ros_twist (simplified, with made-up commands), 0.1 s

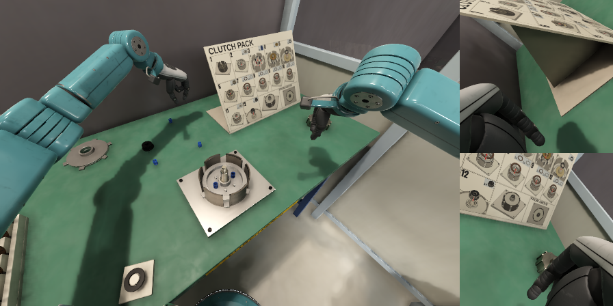R 558 -189 129, 5 -1 -100, 98 -17 5, 9, tips 15 30 125, 15 63 126, 6 44 74. L 730 248 109, 11 9 -99, -80 61 -3, 10, tips 15 -29 125, 15 -64 125, 6 -44 74. Base. Camera 184 8 424, 67 7 -74, 10 -100 0

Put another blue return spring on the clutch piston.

right_twist: {linear: {x: 0.000, y: 0.000, z: 0.000}, angular: {x: 0.00, y: 0.00, z: 0.00}}
right_gripper: {position: 0.009}
right_thumb: {thumb_x: 0.000, thumb_y: 0.000, thumb_z: 0.000}
right_index: {index_x: 0.000, index_y: 0.000, index_z: 0.000}
right_middle: {middle_x: 0.000, middle_y: 0.000, middle_z: 0.000}
left_twist: {linear: {x: -0.029, y: 0.124, z: -0.135}, angular: {x: 0.11, y: 0.01, z: -0.04}}
left_gripper: {position: 0.010}
left_thumb: {thumb_x: 0.000, thumb_y: 0.000, thumb_z: 0.000}
left_index: {index_x: 0.000, index_y: 0.000, index_z: 0.000}
left_middle: {middle_x: 0.000, middle_y: 0.000, middle_z: 0.000}
cmd_vel: {linear: {x: 0.000, y: 0.000}, angular: {z: 0.00}}
